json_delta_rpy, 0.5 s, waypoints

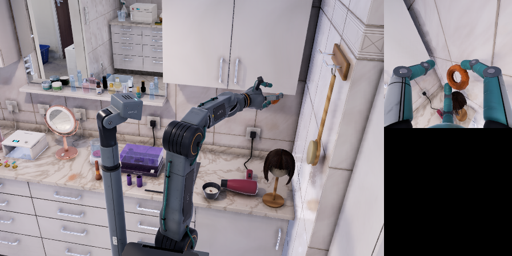R 569 -290 686, 71 -70 -6, -52 -47 -71, 59, tips 0 -37 147, 32 19 146, -33 19 146. Camera -821 -194 1267, 86 15 -49, 18 -98 3

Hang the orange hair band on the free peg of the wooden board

{"arm": {"position": {"x": -33.4, "y": -62.6, "z": 209.6}, "rotation": {"roll": -3.5, "pitch": -30.5, "yaw": -19.0}, "grip": 0.42, "thumb": {"thumb_x": 0.0, "thumb_y": -0.5, "thumb_z": 0.1}, "index": {"index_x": 0.9, "index_y": -0.1, "index_z": 0.9}, "middle": {"middle_x": 0.3, "middle_y": -0.1, "middle_z": 1.2}}}
